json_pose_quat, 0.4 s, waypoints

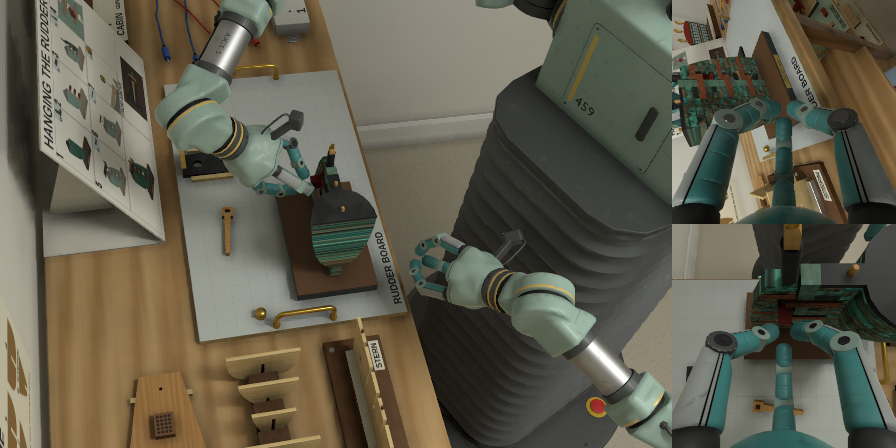R 440 -263 142, -62 29 -73, 70 63 -34, 15, tips 0 -15 146, 14 8 146, -14 8 147. L 346 -61 100, 6 -83 -55, -73 34 -60, 9, tips 0 12 146, 11 -6 147, -11 -6 147. Base. Camera 975 382 1215, -41 -42 -81, -80 60 9
{"right": {"position": [0.440, -0.263, 0.142], "rotation": [0.365, -0.428, -0.827, 0.016], "gripper": 0.015, "thumb": [0.000, -0.015, 0.146], "index": [0.014, 0.008, 0.146], "middle": [-0.014, 0.008, 0.147]}, "left": {"position": [0.346, -0.061, 0.100], "rotation": [0.163, 0.362, -0.802, 0.446], "gripper": 0.009, "thumb": [0.000, 0.012, 0.146], "index": [0.011, -0.006, 0.147], "middle": [-0.011, -0.006, 0.147]}, "base": [0.000, 0.000, 0.000]}

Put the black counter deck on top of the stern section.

{"right": {"position": [0.442, -0.264, 0.142], "rotation": [0.361, -0.429, -0.828, 0.017], "gripper": 0.001, "thumb": [0.000, -0.008, 0.146], "index": [0.008, 0.004, 0.146], "middle": [-0.006, 0.004, 0.147]}, "left": {"position": [0.346, -0.061, 0.101], "gripper": 0.008, "thumb": [0.000, 0.013, 0.146], "index": [0.010, -0.007, 0.146], "middle": [-0.010, -0.006, 0.146]}}
